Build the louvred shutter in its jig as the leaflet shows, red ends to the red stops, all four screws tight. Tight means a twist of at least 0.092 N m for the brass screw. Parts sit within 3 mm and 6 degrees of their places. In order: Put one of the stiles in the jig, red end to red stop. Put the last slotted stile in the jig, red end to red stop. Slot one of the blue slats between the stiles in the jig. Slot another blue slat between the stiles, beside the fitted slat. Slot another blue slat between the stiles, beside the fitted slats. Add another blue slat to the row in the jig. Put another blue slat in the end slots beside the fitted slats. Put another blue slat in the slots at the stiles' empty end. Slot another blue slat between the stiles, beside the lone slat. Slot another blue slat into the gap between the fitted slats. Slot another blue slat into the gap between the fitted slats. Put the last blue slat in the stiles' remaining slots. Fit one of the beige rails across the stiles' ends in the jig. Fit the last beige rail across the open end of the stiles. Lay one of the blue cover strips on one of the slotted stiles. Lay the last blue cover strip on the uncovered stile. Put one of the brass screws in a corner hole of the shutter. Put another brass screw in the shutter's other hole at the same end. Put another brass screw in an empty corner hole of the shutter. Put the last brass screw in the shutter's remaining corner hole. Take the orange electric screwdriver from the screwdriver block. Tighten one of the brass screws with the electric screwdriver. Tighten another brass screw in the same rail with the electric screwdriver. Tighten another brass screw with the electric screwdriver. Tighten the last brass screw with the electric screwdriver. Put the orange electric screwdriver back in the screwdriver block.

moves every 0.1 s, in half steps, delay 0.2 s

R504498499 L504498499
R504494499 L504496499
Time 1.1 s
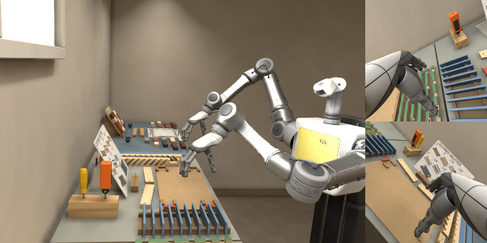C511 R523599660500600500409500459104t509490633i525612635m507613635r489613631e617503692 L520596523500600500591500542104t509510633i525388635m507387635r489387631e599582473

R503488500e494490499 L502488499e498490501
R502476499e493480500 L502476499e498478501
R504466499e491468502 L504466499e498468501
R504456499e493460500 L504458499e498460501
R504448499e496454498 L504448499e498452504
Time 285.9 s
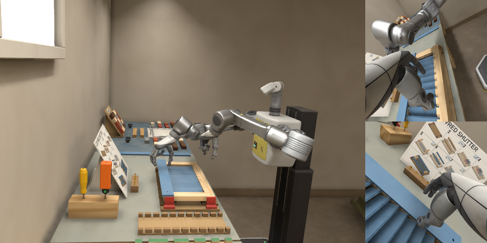C511 R480634657500600497407498463064t512511634i525591636m506591635r489544571e530609750 L538613630501600500545499411037t513486627i516412628m507453580r489457572e615577555

R486504619502464499500 L477526604501514502500e401540536
R486500617502462499500 L477524608501512502500
R486502617500462497500 L477524614501510502500
R482498615499462498500 L475520615500508503500
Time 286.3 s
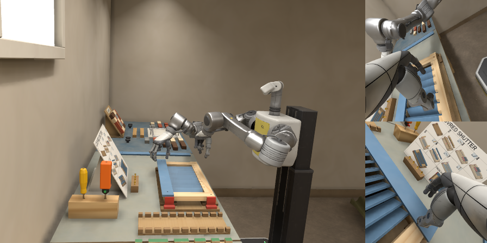C511 R477634678500600498418499443064t512511634i525591636m506591635r489544571e530611769 L534619649501600500537500407037t513486627i516412628m507453580r489457572e599584559

R481504613499462498500 L475520615500508503500
R483502612500462500500e522484584 L480520614501508502500
R484500613500464500500 L482524615501508502500
R484502613500464500500 L480524614501508502500
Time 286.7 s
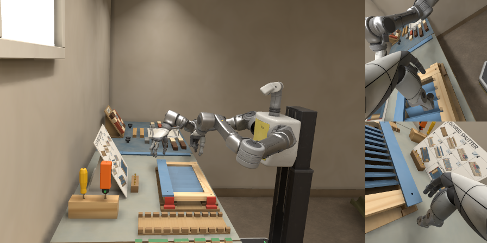C511 R473635703500600498439499421064t512511634i525591636m506591635r489544571e535611795 L528624675501600499530499405037t513486627i516412628m507453580r489457572e574592576

R481502613502462499500 L477522614501506502500
R480506614502462499500 L476520610501506502500
R480506614500462500500 L479520607r500500499
R483508612499464498500 L483522606501504502500
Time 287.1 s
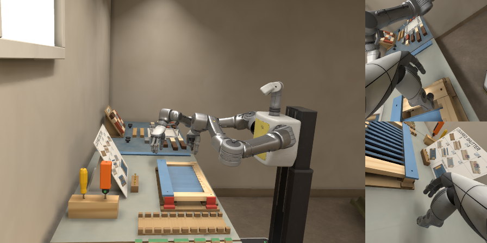C511 R469636726500600499462499407064t512511634i525591636m506591635r489544571e539607808 L523628698501600499525499403037t513486627i516412628m507453580r489457572e558597595

R484506613502464499500 L485524608
R484502613502464499500 L480524609502502503500
R483500609502464499500 L477520608502502503500
R483504599502466499500 L479520607
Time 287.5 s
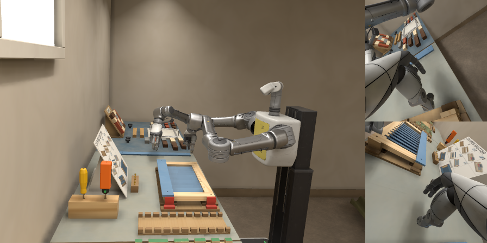C511 R465637750500600499487499401064t512511634i525591636m506591635r489544571e542605813 L519633721501600499523499403037t513486627i516412628m507453580r489457571e548600615

R485510585502470499500 L481520606501502502500
R490516566503476500500 L482522607
R495522546503482500500 L481522610502502503500
R498526527503490500500 L481524610502502503500
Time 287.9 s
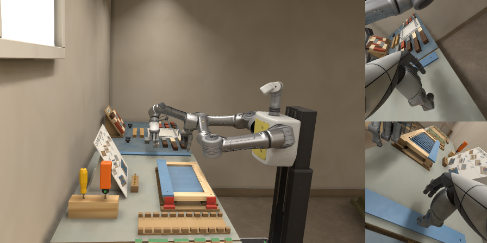C511 R462639766501600498507498400064t512511634i525591636m506591635r489544571e541602812 L515637741501600499521499402037t513486627i516412628m507453580r489457571e544601631

R500522513 L481524606502502503500e501498610
R502516503 L482526597503502500500
R503508498 L483526586
L487528568
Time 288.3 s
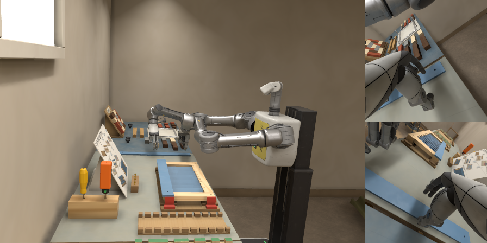C511 R461645772500600499513499401064t512511634i525591636m506591635r489544571e539603809 L511643766501600499519499402037t513486627i516412628m507453580r489457571e543601659

R503500498500498500500 L491528547502500503500e511498557
R503498498 L494528525e506492531
L495524506e503496513
L497518500e500494507
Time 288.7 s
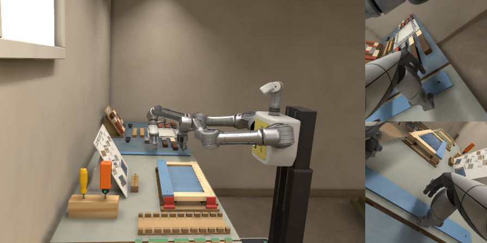C511 R461646772501600499514499401064t512511634i525591636m506591635r489544571e539603809 L509649778501600499518499402037t513486627i516412628m507453580r489457571e546600672

L499510496e500494503
hold
hold
L502498499
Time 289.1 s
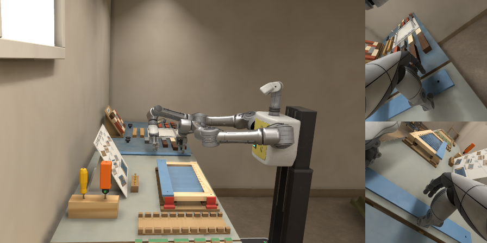C511 R461645772501600499514499401064t512511634i525591636m506591635r489544571e539603809 L508652778500600500518500402037t513486627i516412628m507453580r489457571e545599672

hold
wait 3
R504496495 L504498495
R505496494 L504498492
hold
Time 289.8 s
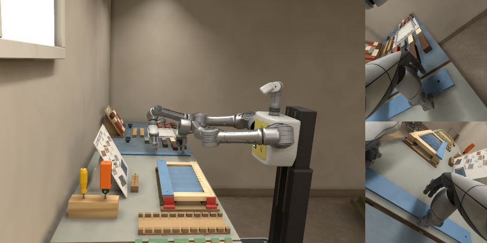C511 R461645772501600499514499401064t512511634i525591636m506591635r489544571e539603809 L508652778500600500518500402037t513486627i516412628m507453580r489457571e545599672

hold
hold
L502504496
L502512493
L501520492e501508502
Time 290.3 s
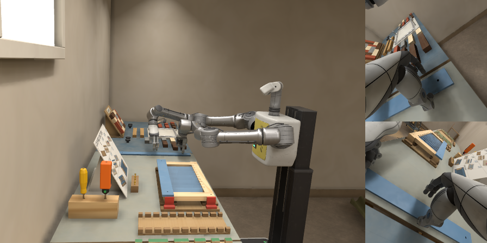C511 R461645771501600499514499401064t512511634i525591636m506591635r489544571e539603809 L508652777500600500518500402037t513486627i516412628m507453580r489457571e545599671

L501520494e501500504
L500516497e500494507
L503510500e502492506
L503504498
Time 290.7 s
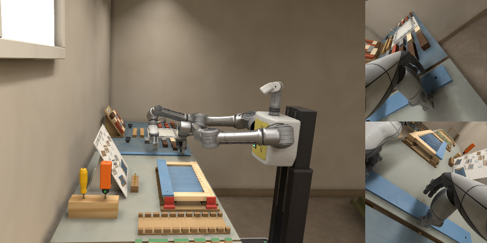C511 R461645771501600499514499401064t512511634i525591636m506591635r489544571e539603809 L508657776500600500518500402037t513486627i516412628m507453580r489457571e545599671

hold
L503498498500502500500
hold
hold
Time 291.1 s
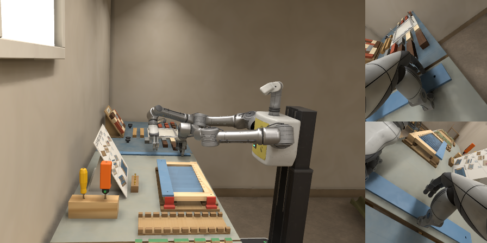C511 R461645771501600499514499401064t512511634i525591636m506591635r489544571e539603809 L508658777500600500518500402037t513486627i516412628m507453580r489457571e545599671

Lt501499498i500502498
L503500500t501495495i500505495
Li500505496
L503500498i500505498
L503500498i500499501
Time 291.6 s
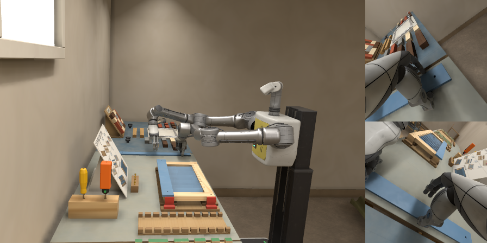C511 R461645771501600499514499401064t512511634i525591636m506591635r489544571e539603809 L508658777500600500518500402032t514482624i516416625m507453580r489457571e545599671

Lt500499500
L504500499t499499503i500503499
Lt500497503i501506498m500500497r500500498
Lt500497502r500500497
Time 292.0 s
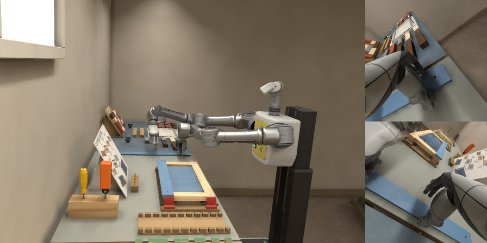C511 R461645771501600499514499401064t512511634i525591636m506591635r489544571e539603809 L508658777500600500518500402031t514482622i516416625m507453580r489457571e545599671

Lt500494499i501506498m500500496r500500497
Lt501493498i501507498m500500497r500500497
L503500498t501492498m500500497r500500497
Lt501492498m500500497r500500497
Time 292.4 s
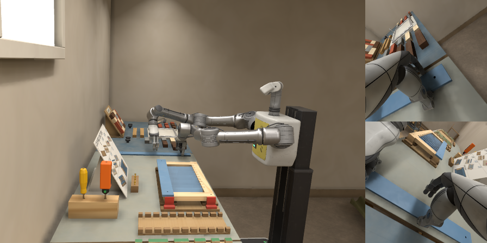C511 R461645771501600499514499401064t512511634i525591636m506591635r489544571e539603809 L508658777500600500518500402030t514482624i517419623m507453576r489457568e545599671

Lt501492498m500500497r500499497
L503498498t500493499i500506499m500499497
L503494498t500495500i500504500m500499499r500499499
L502488499
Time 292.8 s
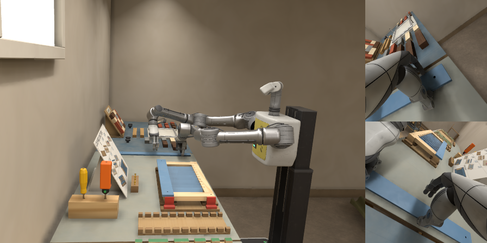C511 R461645771501600499514499401064t512511634i525591636m506591635r489544571e539603809 L508658777500600500518500402029t514481623i517419623m507453572r489456564e545599671

L502480499m500500502r500500501
L502476499t500496498i500504499r500500502
L503472498t500495498i501505499
L505474496t500495498i501506499r500499500
